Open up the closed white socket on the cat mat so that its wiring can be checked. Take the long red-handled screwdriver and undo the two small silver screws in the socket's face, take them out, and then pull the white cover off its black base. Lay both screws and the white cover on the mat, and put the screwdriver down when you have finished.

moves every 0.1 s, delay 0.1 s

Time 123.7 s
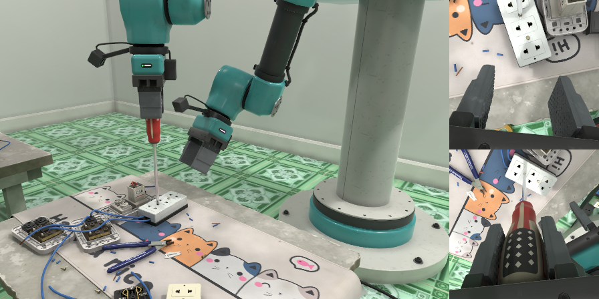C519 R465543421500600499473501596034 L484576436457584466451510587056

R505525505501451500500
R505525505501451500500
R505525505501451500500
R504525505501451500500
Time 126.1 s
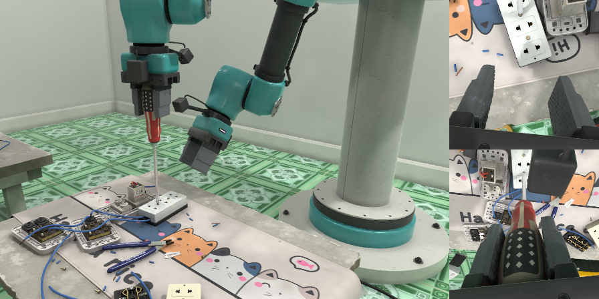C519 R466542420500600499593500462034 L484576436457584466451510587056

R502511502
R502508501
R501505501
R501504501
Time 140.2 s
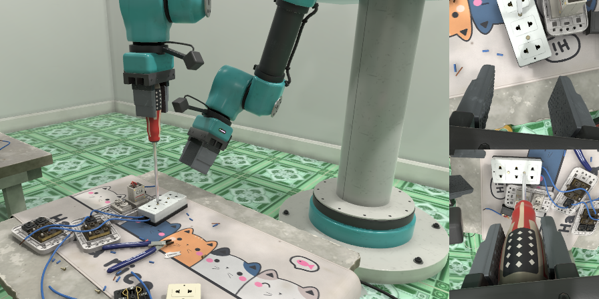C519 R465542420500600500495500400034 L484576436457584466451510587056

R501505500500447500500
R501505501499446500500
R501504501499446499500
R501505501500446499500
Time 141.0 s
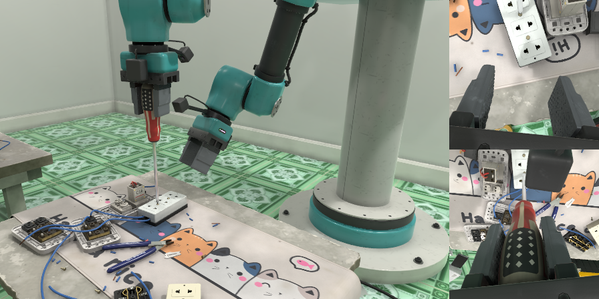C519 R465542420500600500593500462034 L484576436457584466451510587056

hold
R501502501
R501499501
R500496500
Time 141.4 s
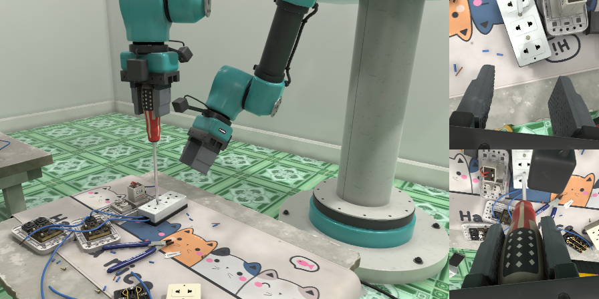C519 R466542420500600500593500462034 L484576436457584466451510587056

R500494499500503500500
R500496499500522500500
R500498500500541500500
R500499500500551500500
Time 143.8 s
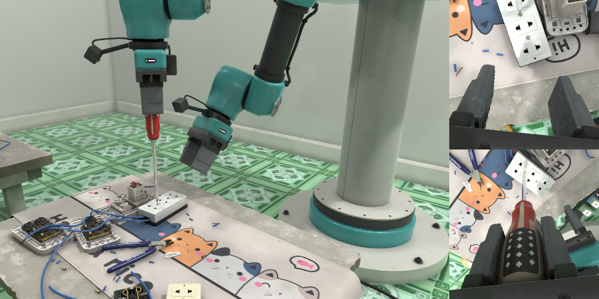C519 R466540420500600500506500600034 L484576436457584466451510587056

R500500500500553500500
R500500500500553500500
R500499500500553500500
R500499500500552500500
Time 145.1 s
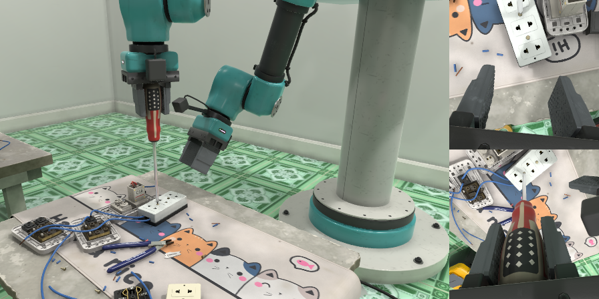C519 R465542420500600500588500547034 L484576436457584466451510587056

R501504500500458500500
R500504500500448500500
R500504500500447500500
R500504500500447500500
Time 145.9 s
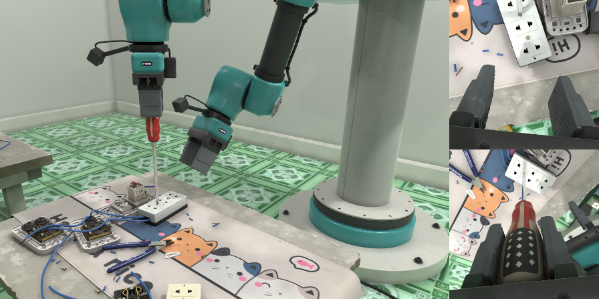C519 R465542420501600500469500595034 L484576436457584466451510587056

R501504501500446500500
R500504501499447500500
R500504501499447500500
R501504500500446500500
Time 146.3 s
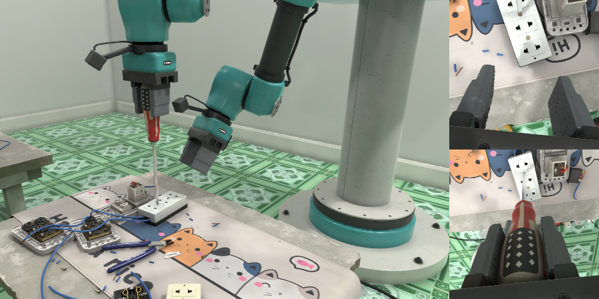C519 R465542420501600500411501545034 L484576436457584466451510587056

R501504500500446501500
R501504500500446501500
R500504501499446500500
R500505501500446500500
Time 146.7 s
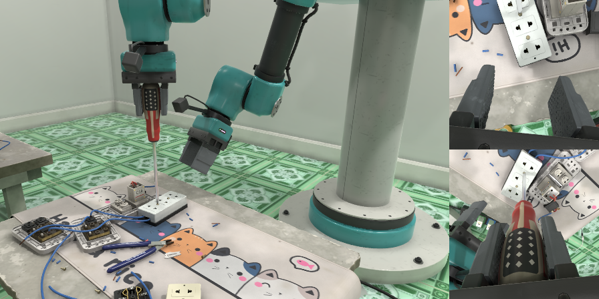C519 R465542420500600500409500458034 L484576436457584466451510587056

R501505500500447500500
R501505500500447501500
R501505501499446500500
R500505501499446500500
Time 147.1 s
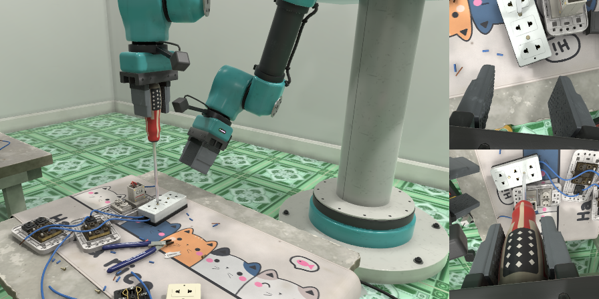C519 R465542420500600500457500410034 L484576436457584466451510587056

R501505501500446500500
R501505500500446500500
R501505500500446500500
R501505501499447500500
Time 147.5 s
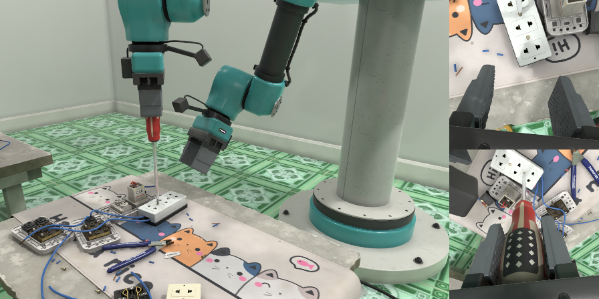C519 R465542420500600500535500406034 L484576436457584466451510587056

R501505501499446500500
R501505501500446500500
R501505501500462500500
R501505501500484500500
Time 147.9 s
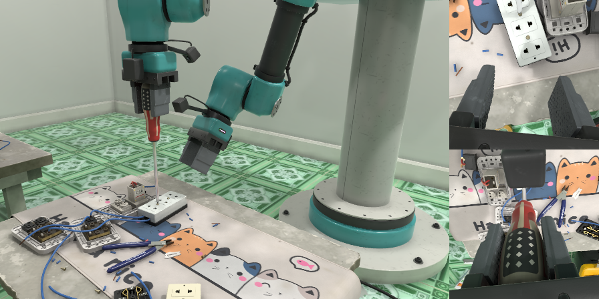C519 R465542420500600500590500456034 L484576436457584466451510587056

hold
hold
hold
R501502501
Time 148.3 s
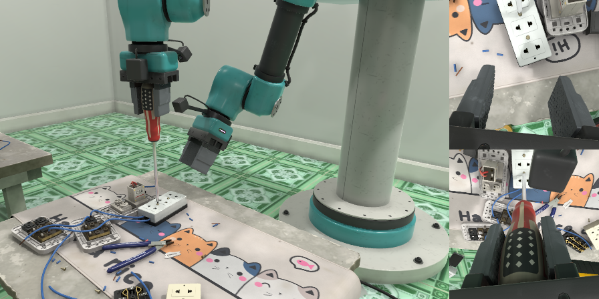C519 R465542420500600500593500463034 L484576436457584466451510587056

R500500501
R500498500
R500496499500503500500
R500496499500521500500
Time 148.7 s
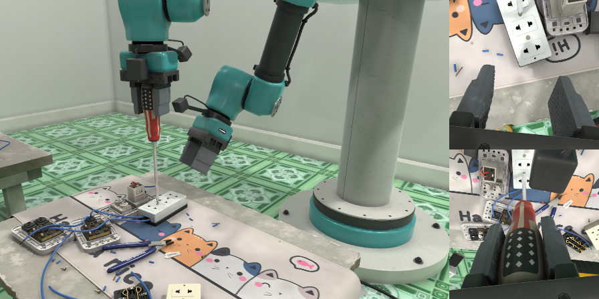C519 R465541420500600500592500461034 L484576436457584466451510587056

R500498500500541500500
R500499500500551500500
R500500500500552500500
R500500500501552500500
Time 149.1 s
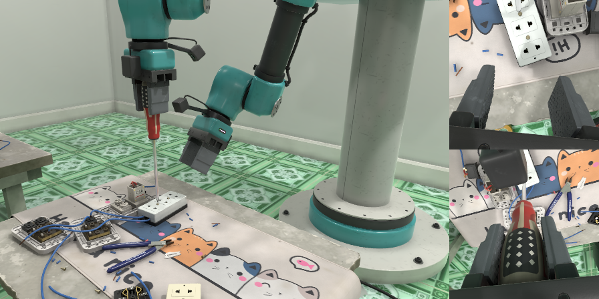C519 R465540420500600500547499412034 L484576436457584466451510587056

R500500500501553500500
R500499500500553501500
R500499500500552501500
R500499500500552500500
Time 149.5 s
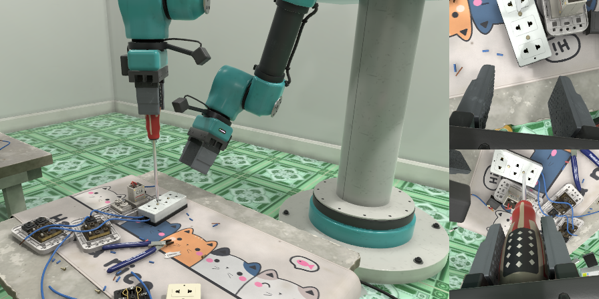C519 R465540420500600500479500402034 L484576436457584466451510587056

R500500500500552500500
R500500500500552500500
R500500500500552500500
R500499500500553500500
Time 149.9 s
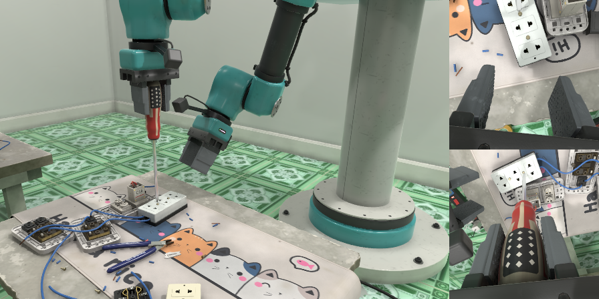C519 R465541420500600500416500445034 L484576436457584466451510587056

R500499500500553500500
R500500500500552500500
R500500500500548500500
R500502500500531500500
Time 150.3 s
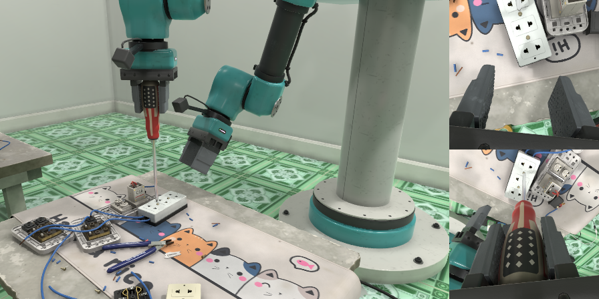C519 R465541420500600500402500520034 L484576436457584466451510587056

R500504500
R500506501
R501505501500497500500
R501505501500479500500
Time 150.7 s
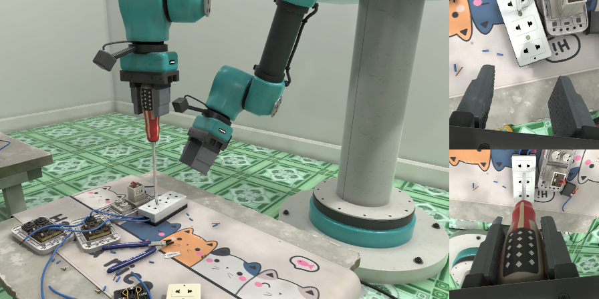C519 R465542420500600500407500536034 L484576436457584466451510587056

R501505501500458500500
R501505501500448500500
R501505501500447500500
R501505501500447500500
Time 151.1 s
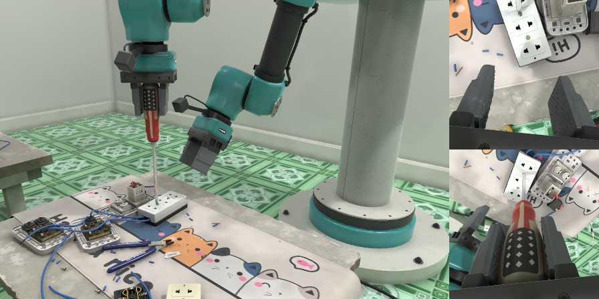C519 R465542420500600500402500478034 L484576436457584466451510587056

R501505501500447500500
R501505501500446500500
R501505501500447500500
R502505501500447500500
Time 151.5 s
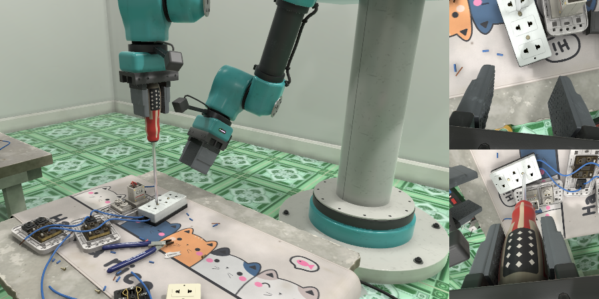C519 R465542420500600499447500415034 L484576436457584466451510587056

R502505501501447500500
R501505501501447500500
R501505502500447500500
R501505502500447500500
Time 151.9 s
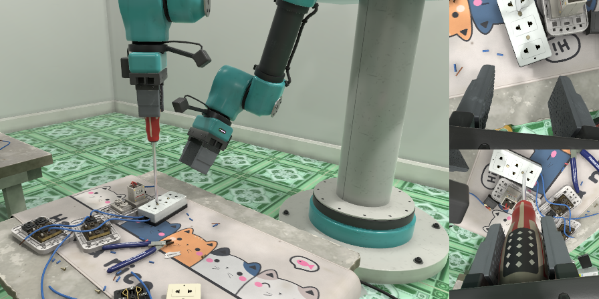C519 R465542420500600499522499402034 L484576436457584466451510587056

R501505502501446500500
R501505501501446500500
R502505501501450500500
R502505501501469500500
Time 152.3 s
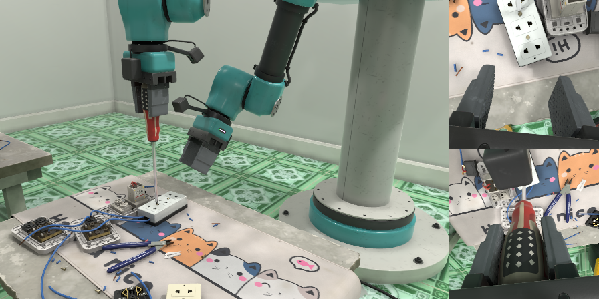C519 R465542420500600499584500446034 L484576436457584466451510587056

hold
R501505502
hold
R501504502501499500500
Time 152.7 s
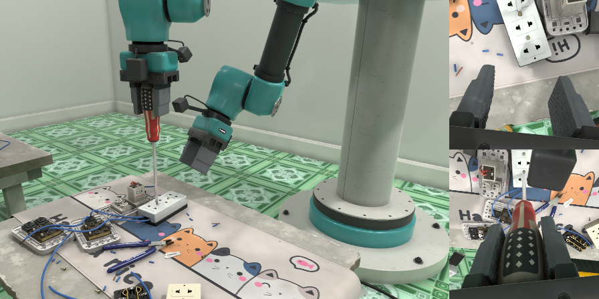C519 R465542420500600499593500462034 L484576436457584466451510587056

R501500501
R501495501
R500488500
R499483500500503500500
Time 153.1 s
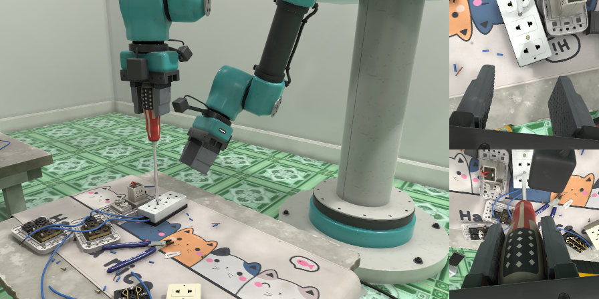C519 R466539420500600500593500463034 L484576436457584466451510587056

R499487500500522500500
R500494500500542500500 L500499500
R501498499500551500500 L497490499500501499500
R500497499500552500500 L495479497
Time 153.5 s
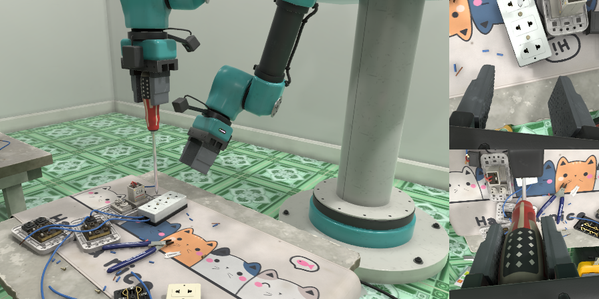C519 R465536420500600500570500428034 L484576436457584466451510587056

R500497500500553500500 L500477493497498503500
R500497500500553500500 L509482491494495507500
R500498500500552500500 L514485489491493509500
R500498500500553500500 L516485488490492510500
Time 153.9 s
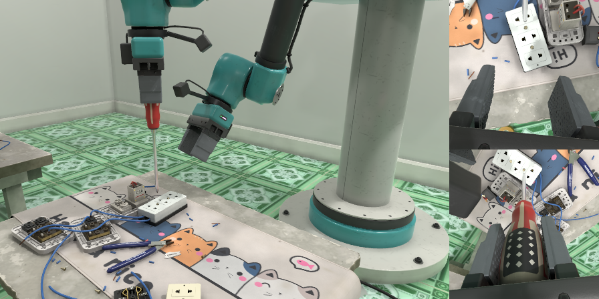C519 R465535420500600500498500400034 L485567433454579459447512584056

R500498500500553500500 L516485487490492510500
R500497500501553500500 L516485487490492510500
R500498500501552500500 L517485488490492510500
R500498500500553500500 L518485488489492510500
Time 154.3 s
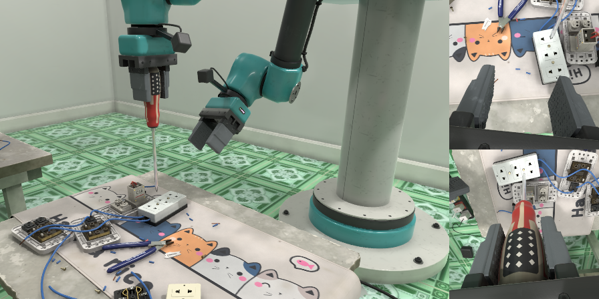C519 R465534420500600500427500431034 L492560428449564443436516575056

R504498498501546500500 L517484488489492511500
R513498494503531499500 L517484488489492511500
R520499491505520498500 L519484488489492511500
R522499490505516498500 L519484487489491510500
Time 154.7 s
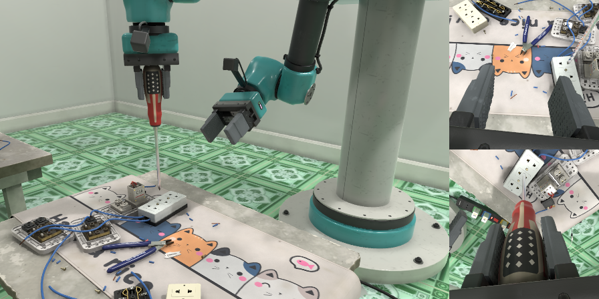C519 R470534418502600504401503486034 L501552422448544426424515563056

R521499490505515498500 L518484488489491510500
R521499490505515498500 L518484488489492511500
R522500491505515498500 L518485489489492511500
R522499490505516498500 L515485491490492510500
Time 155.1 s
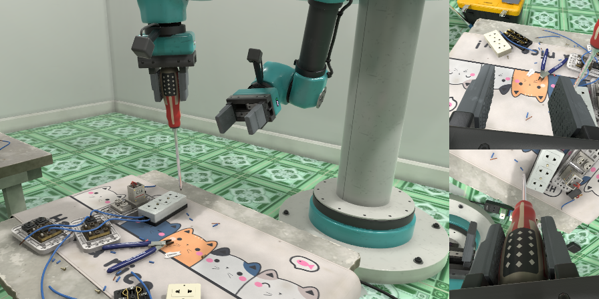C519 R480533414507599510401506509034 L509545417453523415414512551056

R521499490505516498500 L507487497493494507500
R522499490505515498500 L494491505496497503500
R522499490505515497500 L484494512
R522499489505515497500 L480495515
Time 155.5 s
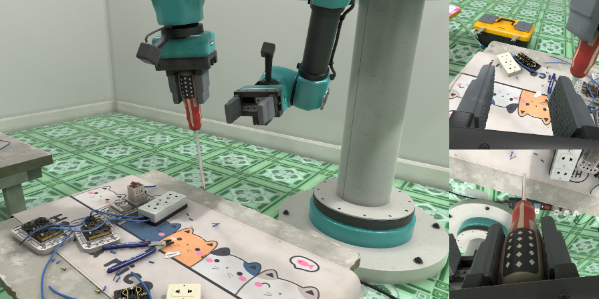C519 R489533410513598515406507533034 L507541419456514411411510545056

R518500492504513498500 L481497507
R509499496 L484500491
L487503479
L488503475
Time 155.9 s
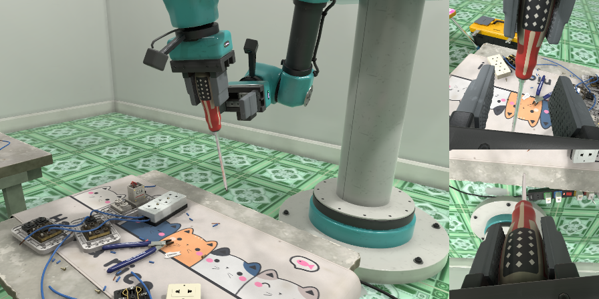C519 R494533407516597517410507544034 L501540417457514411411510545056

L490503479
L493502486
L496502492
hold
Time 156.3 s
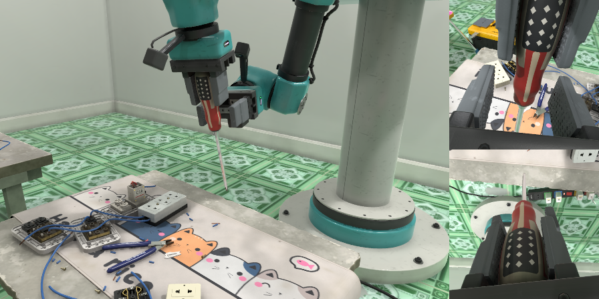C519 R494533408516597517410508544034 L497542409457514411411510545056

hold
L500500501500500500460
L500499500500500501460
L500500500500500500460
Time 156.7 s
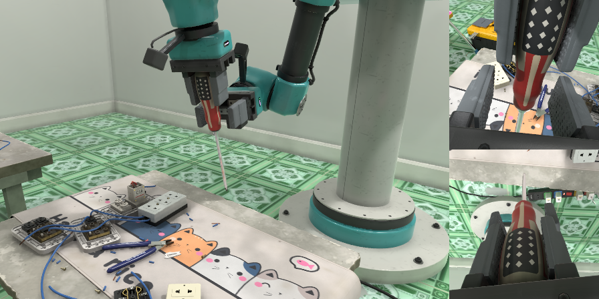C519 R494533408516597517410508544034 L497542409456514411411509545045

L500500500500500500460
L500500500500500500463
hold
hold
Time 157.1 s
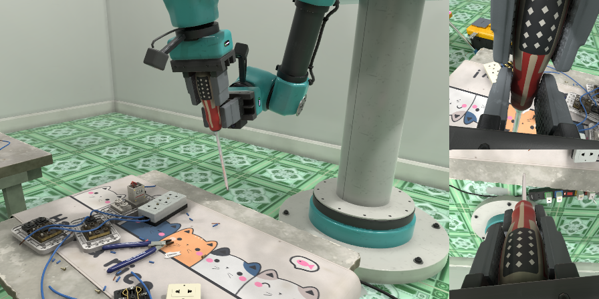C519 R494533407517597517410508544034 L497542409456514411411509545026

hold
R499500500501500501514
R499500500501500501508
hold
hold
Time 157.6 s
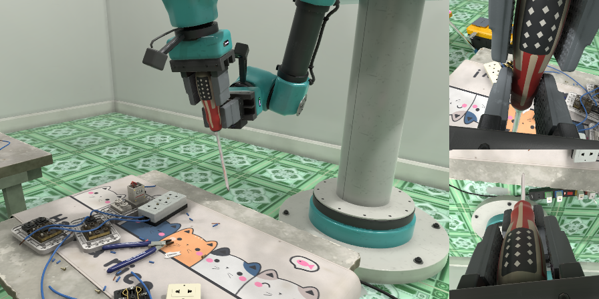C519 R494533407517597517410508544042 L497542409457514411411510545026

R500501501500500500509
hold
R500500500
hold
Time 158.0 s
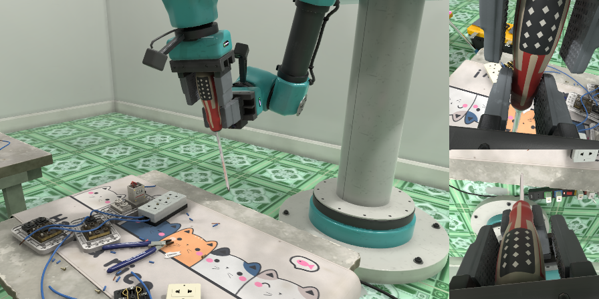C519 R494533408517597517410508544051 L497542409457514411411510545026

R499495499
R497484497
R496475495
R495473495
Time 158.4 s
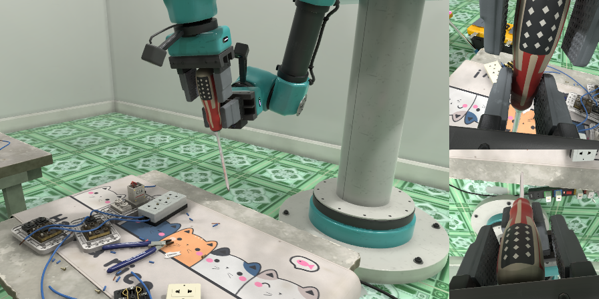C519 R493527406517597517410508544051 L497542409457514411411510545026

R496474496
R496473495
R492478501 L500503498503499500500
R485487512 L501510494510498499500
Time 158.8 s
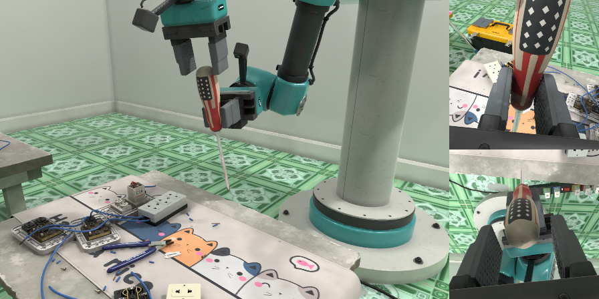C519 R491517405517597517410508544051 L497542409457515411411509545026

R479495520 L502515490515498498500
R478497523 L502516489516498498500
R478500523500501501503 L503516490517497497500
R479505521499501501500 L503516490517497497500
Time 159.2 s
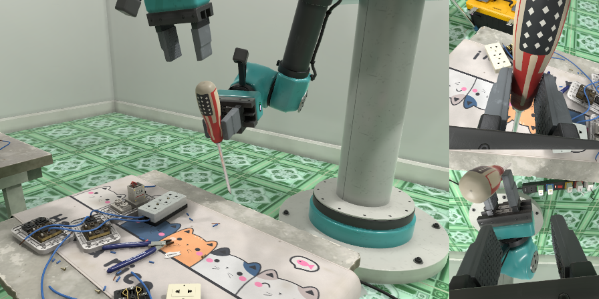C519 R482514413517597517411508544051 L498548405460534415410502543026

R481515519498501502489 L502516490517497498500
R482527517496503504500 L502516490516497498500
R484536515496504505482 L502515490516497498500
R484537514495504505500 L503516491517498498500
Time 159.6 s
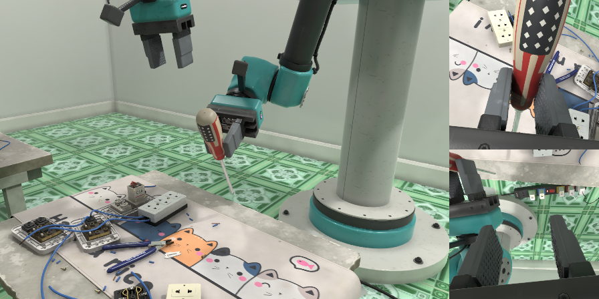C519 R473525422512599512412505548037 L499556400466558426408494538026

R484538514495504505493 L503516491517498497500
R484538514495504505500 L502515490517497497500
R487538511495504505495 L502515490516497498500
R492538505494504505500 L503515491516497498500
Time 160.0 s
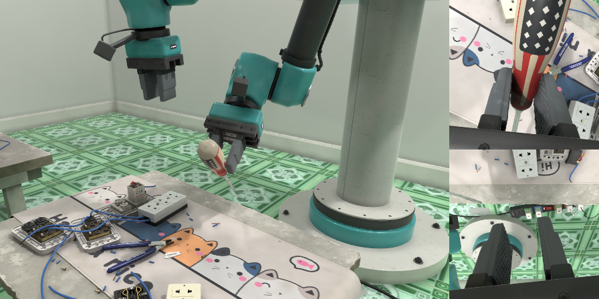C519 R467539427507600505414503552026 L500563397471574440406489532026

R497539499494504505495 L503515491516498497500
R500540496494505505500 L503515491517498497500
R503541494494505506496 L503515491517497498500
R503540493494505506500 L502514492516497498500
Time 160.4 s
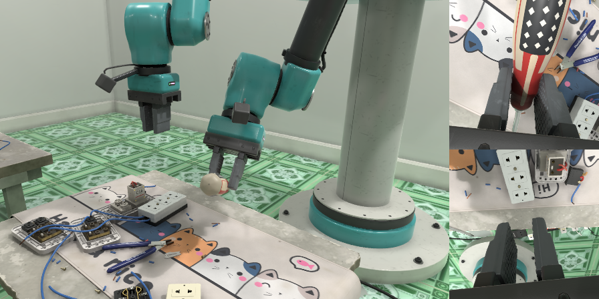C519 R466559426498600496419501558016 L501570392476589462404485524026

R503539492495504505497 L502514492516497498500
R502537494496503504500 L503514492516497497500
R502533495496502503500 L502515493513498498500
R500529497 L499520495507499499500
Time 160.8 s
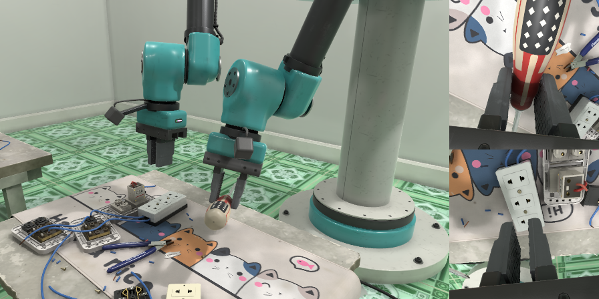C519 R467573424493599490421500562013 L502576389480596481403483517026

R499526499499501501500 L497525496503499500500
R499523499 L496528498
R500519499 L497527497499500500500
R500514499 L497525497
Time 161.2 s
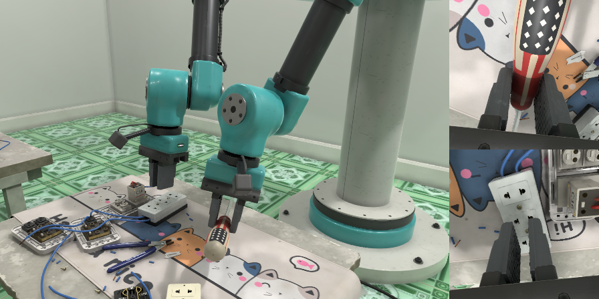C519 R467584424492599489422501562013 L501588388480597486403482516026

R500509500 L497521497
L499515499
L500508500
hold
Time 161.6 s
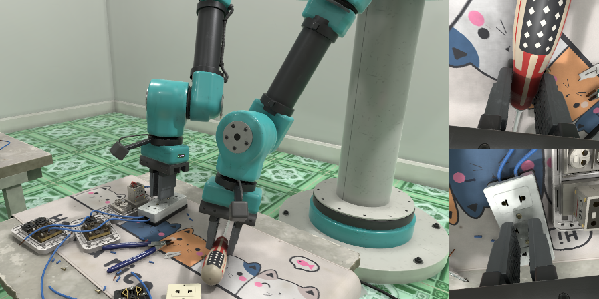C519 R467587424492599489422500562013 L501595387480597485403482516026

hold
hold
hold
hold
L499502499
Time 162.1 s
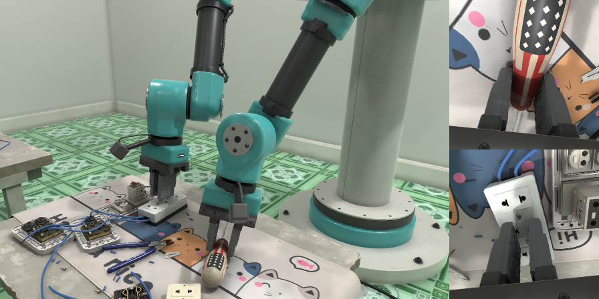C519 R467587424492599489422500562013 L501595387480597485403483516026

hold
hold
hold
L500502501500500500519
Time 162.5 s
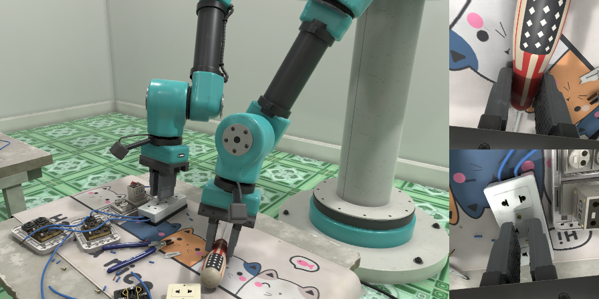C519 R467587424492599489422500562013 L500595387481597485403483516026

hold
hold
L500500499
L500499499
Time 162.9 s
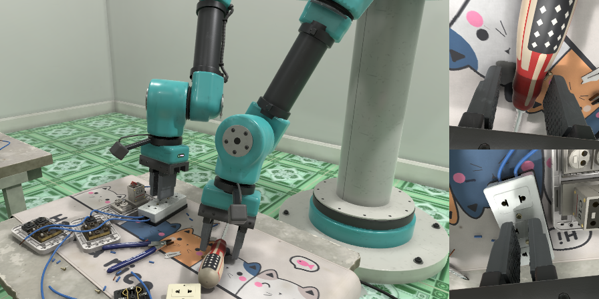C519 R467587424492599489422500562013 L501596387481597485403483516045

L502492500
L504483502
L505476503
L506473505
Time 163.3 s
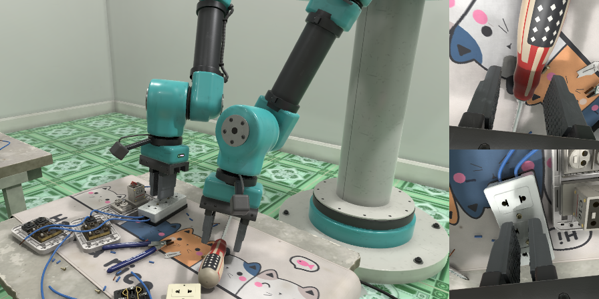C519 R467587424492599489422500562013 L502588388481597484403483516045

L511472503501500500505
L522473497
L532473491
L536474488
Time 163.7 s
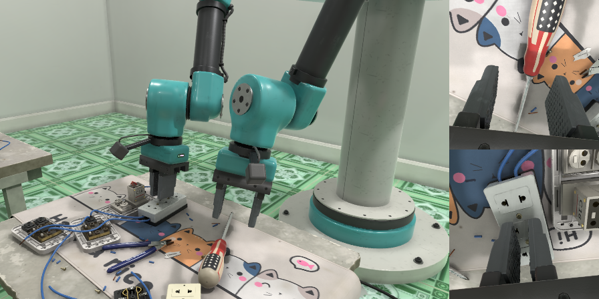C519 R467587424492599489422500562013 L512576386481597485403483515050

L538474488
L538474488
L538474488500500500504
L537475488
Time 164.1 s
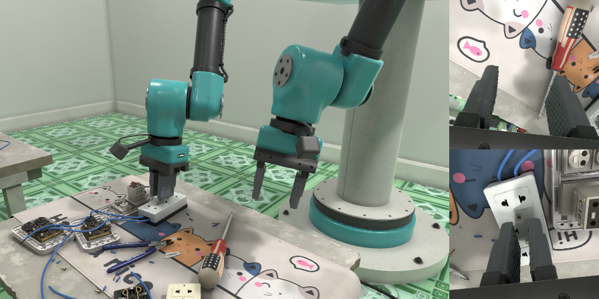C519 R467587424492599489422500562013 L528565382480597484403483516054

L537475488500500500503
L537475488
L532479490
L517488494
